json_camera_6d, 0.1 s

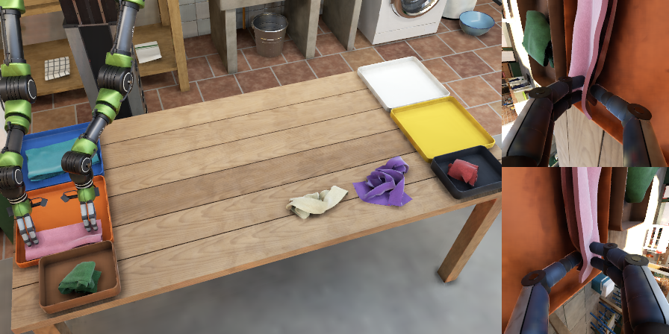R -745 251 1598, 29 95 4, 26 -4 -97, 10, tips 0 -13 144, 12 14 147, -12 13 146. L -552 208 1630, 17 99 2, -14 1 99, 6, tips 0 15 144, 12 -7 146, -12 -8 146. Base. Camera 1393, 0 -67 -74
{"right": {"position": [-0.745, 0.251, 1.598], "rotation": [0.921, -0.295, 0.254, 0.255, -0.036, -0.966], "gripper": 0.010, "thumb": [0.000, -0.013, 0.144], "index": [0.012, 0.014, 0.147], "middle": [-0.012, 0.013, 0.146]}, "left": {"position": [-0.552, 0.208, 1.630], "rotation": [-0.975, 0.168, -0.144, -0.144, 0.007, 0.989], "gripper": 0.006, "thumb": [0.000, 0.015, 0.144], "index": [0.012, -0.007, 0.146], "middle": [-0.012, -0.008, 0.146]}, "base": [0.000, 0.000, 0.000]}

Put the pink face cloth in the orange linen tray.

{"right": {"position": [-0.745, 0.247, 1.595], "rotation": [0.921, -0.296, 0.253, 0.267, 0.009, -0.964], "gripper": 0.019, "thumb": [0.000, -0.022, 0.145], "index": [0.012, 0.021, 0.146], "middle": [-0.012, 0.021, 0.146]}, "left": {"position": [-0.553, 0.207, 1.631], "rotation": [-0.975, 0.169, -0.142, -0.150, -0.037, 0.988], "gripper": 0.018, "thumb": [0.000, 0.023, 0.145], "index": [0.012, -0.019, 0.146], "middle": [-0.012, -0.019, 0.146]}, "base": [0.000, 0.000, 0.000]}
